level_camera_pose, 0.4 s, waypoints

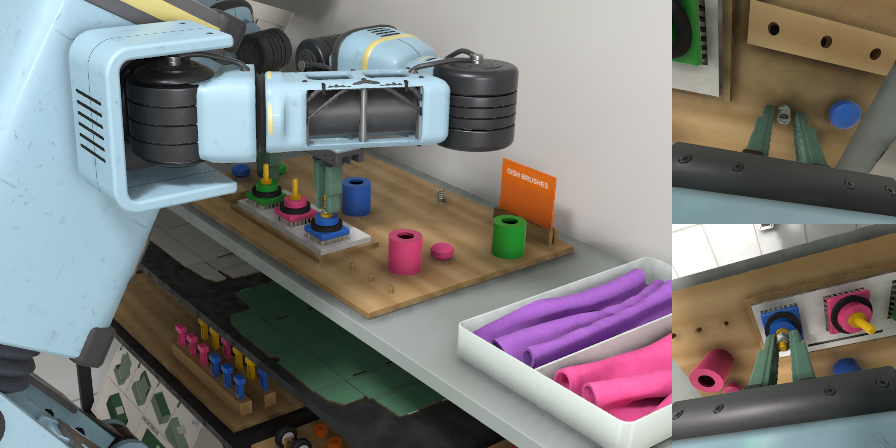R -11 529 1370, 0 100 1, -57 -1 82, 14. L -115 576 1632, 1 100 0, -55 0 83, 24. Base. Camera 612, 0 38 92, 100 0 0
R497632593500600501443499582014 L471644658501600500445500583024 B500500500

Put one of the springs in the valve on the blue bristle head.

R497632593500600501443499582010 L471646658501600500445500583021
